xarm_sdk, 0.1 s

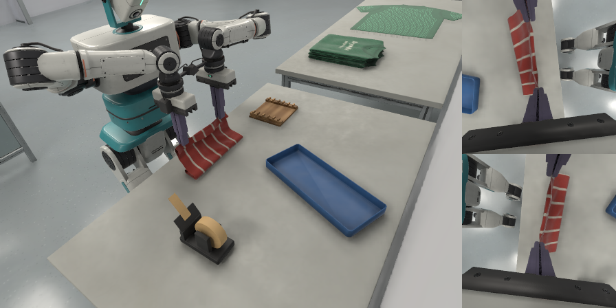R 403 -94 104, 0 0 -100, 99 11 0, 2. L 388 84 104, 0 0 -100, -99 -11 0, 2. Base. Camera 1065 -519 659, -57 53 -63, 73 68 -8
right.set_servo_cartesian([403.2, -94.3, 104.5, 179.8, 0.1, 96.1])
right.set_gripper_position(11)
left.set_servo_cartesian([387.6, 84.4, 103.8, 180.0, 0.2, -83.6])
left.set_gripper_position(12)
base.move(0.0, 0.0, 0.0)

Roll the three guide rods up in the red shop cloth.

right.set_servo_cartesian([390.5, -97.3, 93.5, 180.0, 0.0, 96.1])
right.set_gripper_position(15)
left.set_servo_cartesian([375.8, 82.1, 92.8, 179.9, 0.2, -83.6])
left.set_gripper_position(30)
base.move(-0.1, 0.0, 0.0)
